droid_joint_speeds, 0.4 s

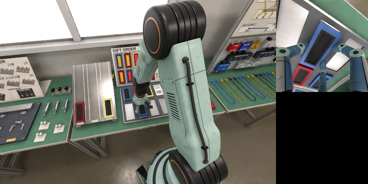R joints 10 25 126 4 21 -80, 366 -69 860, 0 0 -100, 39 92 0, 60, tips 0 -45 147, 28 20 146, -28 20 145. Torso joints 280. Base. Head -34 51. Camera 36 168 1525, 53 -35 -77, -55 -83 0

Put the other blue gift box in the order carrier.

[-0.02, 0.07, 0.00, 0.00, -0.07, 0.01, 0.68, 0.000, 0.000, 0.000, 0.000, 0.000, 0.000, 0.000, 0.000, 0.000, 0.000, 0.000, 0.000, 0.000, 0.00, 0.00]
